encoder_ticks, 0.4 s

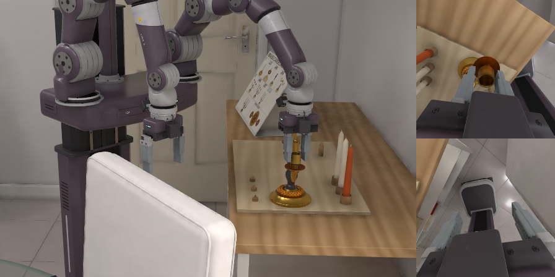R joints -14 8 39 116 0 17 14, 327 -123 196, 0 0 -100, 0 -100 0, 94. L joints 0 37 26 77 0 40 -31, 516 189 187, 0 0 -100, -52 -85 0, 38. Torso joints 808. Base. Camera 1423 -1092 751, -66 68 -32, 71 70 2
1890,2141,2496,3366,2048,2238,2206,94,2048,2475,2344,2920,2047,2502,1691,38,808,0,0,2048

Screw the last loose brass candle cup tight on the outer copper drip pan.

1890,2141,2496,3366,2048,2238,2206,94,2048,2473,2345,2921,2049,2503,2331,38,808,0,0,2048
